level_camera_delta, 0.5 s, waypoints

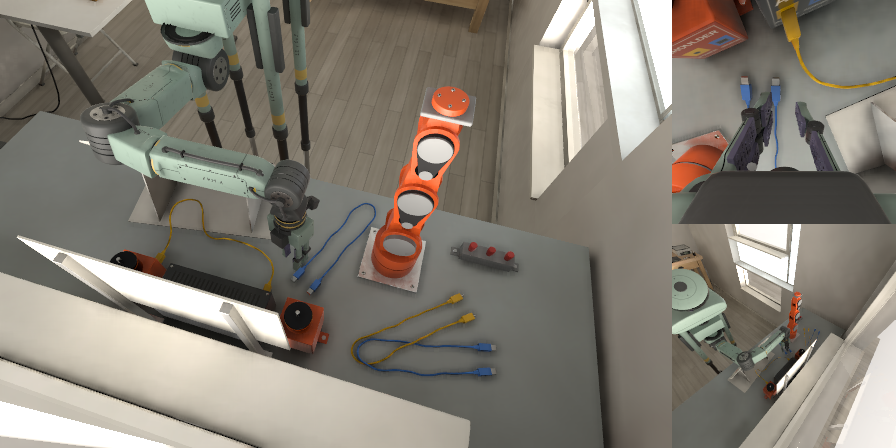R -80 777 378, -3 100 -8, -81 2 58, 30. Base. Camera 860, 2 86 51, 100 -3 0

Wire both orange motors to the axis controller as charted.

R518518496502503502500 B500500500
